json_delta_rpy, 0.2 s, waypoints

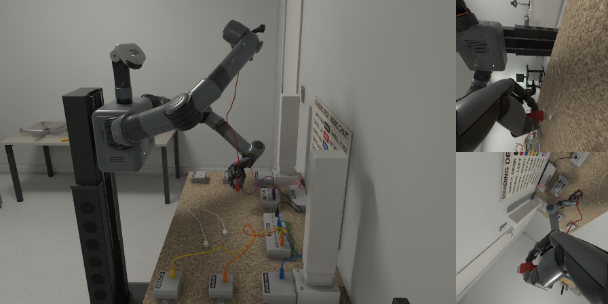R 536 90 726, 10 96 26, 12 25 -96, 7, tips 15 29 124, 25 59 125, 6 45 64, -14 43 56. L 494 83 121, 7 -77 -63, 95 24 -20, 5, tips 13 -31 123, 25 -59 125, 6 -45 63, -14 -43 56. Base. Camera 497 -1399 808, -3 94 -34, 100 3 0

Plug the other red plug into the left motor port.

{"right": {"position": {"x": 14.1, "y": -13.3, "z": -28.9}, "rotation": {"roll": 1.3, "pitch": 2.2, "yaw": -1.5}, "grip": 0.00, "thumb": {"thumb_x": 3.0, "thumb_y": 10.4, "thumb_z": -2.3}, "index": {"index_x": -1.0, "index_y": -10.5, "index_z": -3.7}, "ring": {"ring_x": 0.1, "ring_y": -0.1, "ring_z": 0.2}}, "left": {"position": {"x": 0.2, "y": 0.0, "z": -0.2}, "grip": 0.00, "thumb": {"thumb_x": 5.6, "thumb_y": -20.4, "thumb_z": -6.4}, "index": {"index_x": -1.9, "index_y": 19.8, "index_z": -8.6}, "middle": {"middle_x": 0.0, "middle_y": -0.1, "middle_z": 0.0}, "ring": {"ring_x": 0.1, "ring_y": 0.0, "ring_z": -0.1}}}
